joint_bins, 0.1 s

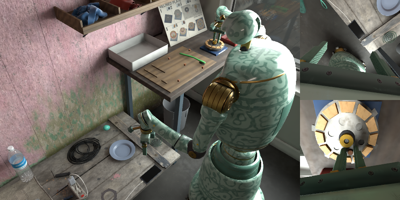R joints 63 72 -38 69 116 -121 -64, 481 -608 872, 0 0 -100, 99 11 0, 19. L joints 14 6 4 103 54 -131 73, 422 292 630, 0 0 -100, 47 -88 0, 110. Torso joints 229. Base. Camera -139 991 1746, 46 -60 -66, -80 -61 0

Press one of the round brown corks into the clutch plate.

128 128 128 128 128 128 128 64 128 128 128 128 128 128 128 255 128 128 128 128
